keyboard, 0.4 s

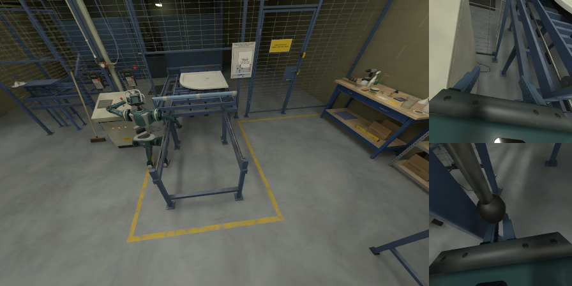R -766 1615 2287, -45 53 72, 85 1 53, 11. L -1302 1042 2195, 3 57 82, 100 -2 -3, 85. Base. Camera 2012, -2 67 74, 100 3 0

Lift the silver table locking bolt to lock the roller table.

R> r5
